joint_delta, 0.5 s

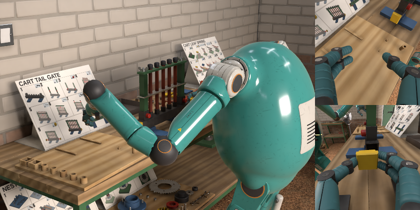R joints 71 66 -112 60 22 87 134, 449 -282 916, -2 99 -13, 100 2 1, 34, tips 0 -26 145, 12 25 146, -12 26 146. L joints 13 52 29 104 -90 95 -134, 417 408 1001, 45 -58 -68, -80 -60 -2, 60, tips 0 39 145, 12 -38 146, -12 -38 146. Torso joints 487. Base. Camera -713 1561 1523, 58 -77 -28, -80 -60 -1

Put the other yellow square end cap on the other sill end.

R506457486469522492501485t500519493i500485496m500486496 L500499499500500500500501t500500500i500500500m500500500 B500500500
